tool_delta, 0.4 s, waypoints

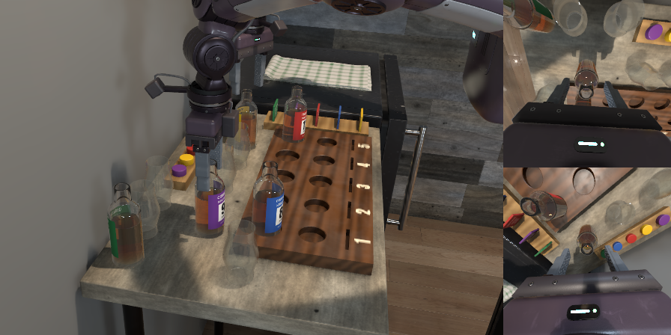R 7 401 1096, 0 100 0, -68 0 -74, 66. L -53 436 757, 0 100 0, 20 0 98, 66. Base. Camera 1414, 2 49 87, 100 -4 0

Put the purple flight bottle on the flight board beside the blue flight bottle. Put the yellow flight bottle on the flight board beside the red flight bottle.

R500500544500501459500 L500499532500500500500
